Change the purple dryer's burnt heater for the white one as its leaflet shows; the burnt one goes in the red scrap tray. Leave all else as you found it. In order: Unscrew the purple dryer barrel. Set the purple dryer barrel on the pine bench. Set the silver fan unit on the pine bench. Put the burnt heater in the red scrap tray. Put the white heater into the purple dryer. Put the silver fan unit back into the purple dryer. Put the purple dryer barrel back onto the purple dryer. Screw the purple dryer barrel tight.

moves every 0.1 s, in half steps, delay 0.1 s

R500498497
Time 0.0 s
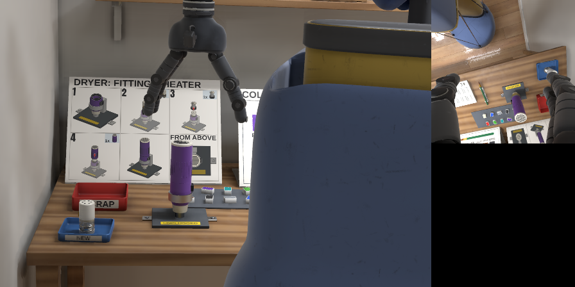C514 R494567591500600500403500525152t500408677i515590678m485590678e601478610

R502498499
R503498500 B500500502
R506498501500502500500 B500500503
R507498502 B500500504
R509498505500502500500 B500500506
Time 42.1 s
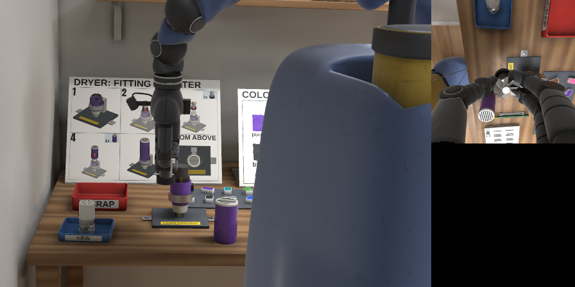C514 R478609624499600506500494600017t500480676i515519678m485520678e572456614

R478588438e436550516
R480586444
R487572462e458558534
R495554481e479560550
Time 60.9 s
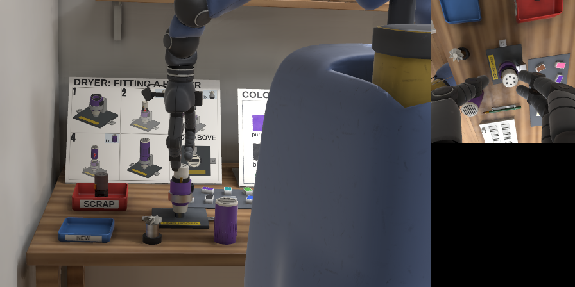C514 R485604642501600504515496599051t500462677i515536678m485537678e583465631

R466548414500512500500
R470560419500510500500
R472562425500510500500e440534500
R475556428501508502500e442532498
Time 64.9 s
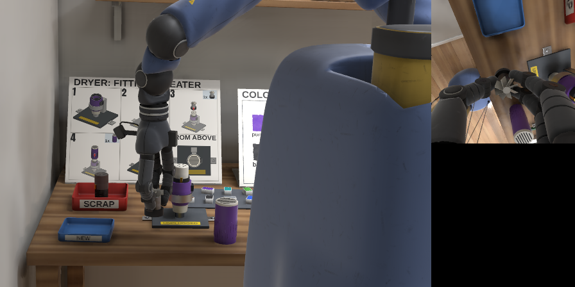C514 R474620613501600505527495596017t500480676i515520678m485520678e563474629

R519438549502500499500
R522430559
R523428564
R524432568
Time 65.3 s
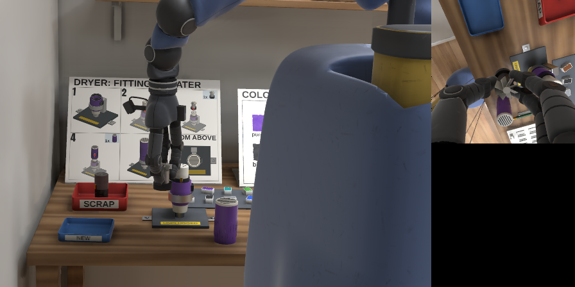C514 R478607624501600506527494596017t500480676i515520678m485520678e572468628

R527440574503500500500
R529462577
R527484574
R519504552
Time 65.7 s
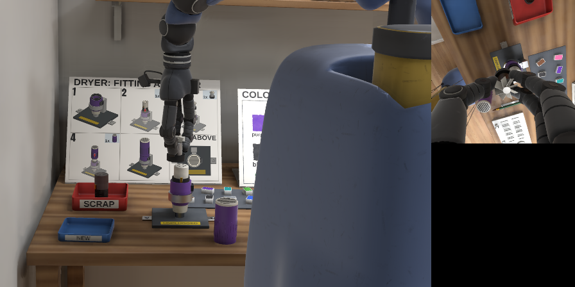C514 R484597641501600506527494596017t500480676i515520678m485520678e584463628

R509516524
R502510506
R499502498
hold
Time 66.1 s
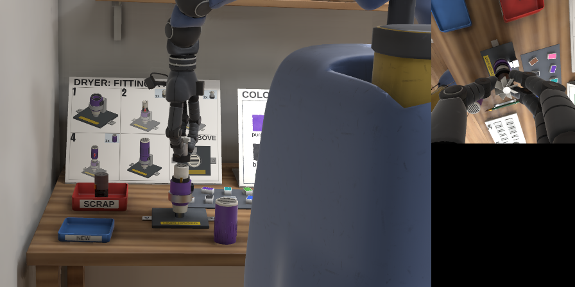C514 R486599646501600506527494596017t500480676i515520678m485520678e586464631

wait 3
R497498497
hold
R497496497
R497496497
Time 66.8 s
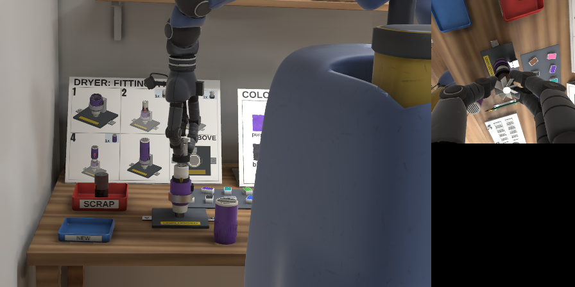C514 R486599646501600506527493596017t500480676i515520678m485520678e586464631

R497498497
hold
R499502498
R497506497501500502500e496502501
R499512496
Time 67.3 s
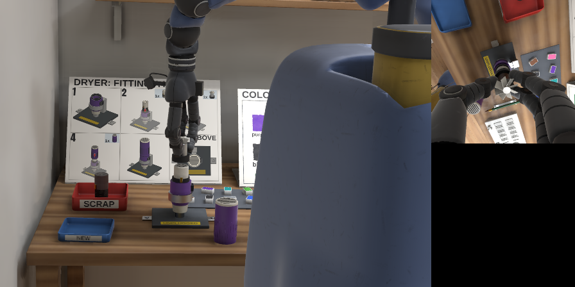C514 R486600646501600506527493596017t500480676i515520678m485520678e585464631

R500514497
R500516497
R500514497
R500512497
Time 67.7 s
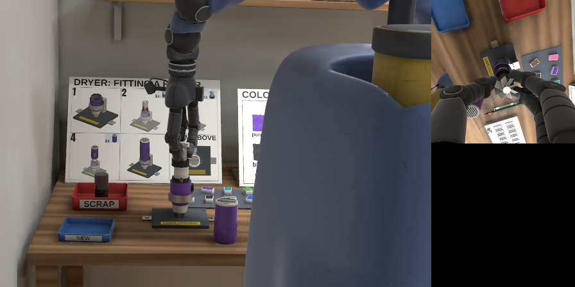C514 R486602646500600507527493596017t500481676i515520678m485520678e585465631

hold
hold
hold
Rt500507498i500493498m500494498
R497496497t500502499i500498499m500498499
